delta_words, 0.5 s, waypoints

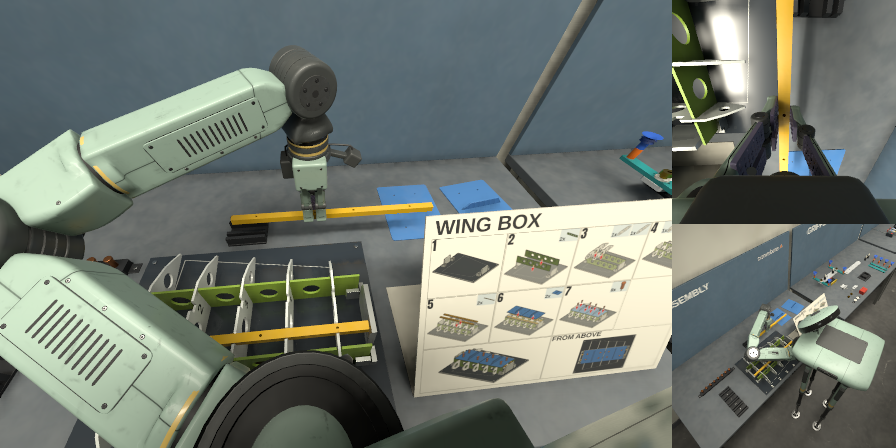R -44 371 365, -1 100 6, -9 -6 99, 14. Base. Head -17 49. Camera 481, 0 75 66, 100 0 0

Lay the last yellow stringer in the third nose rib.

R left 126 near 146 tipnear 3 close 14 B500500500
